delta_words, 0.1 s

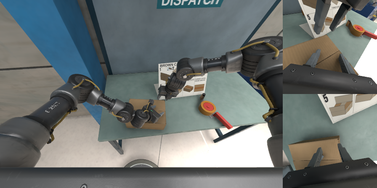R 146 577 424, -17 97 18, 98 17 0, 51. L 114 618 353, 60 57 56, 69 0 -73, 60. Base. Head 0 52. Camera 1587, 0 78 62, 100 0 0

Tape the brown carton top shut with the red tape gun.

R right 60 down 3 away 13 tipaway 10 tipright 1 open 20 L left 1 down 10 tipnear 1 tipleft 1 B500500500
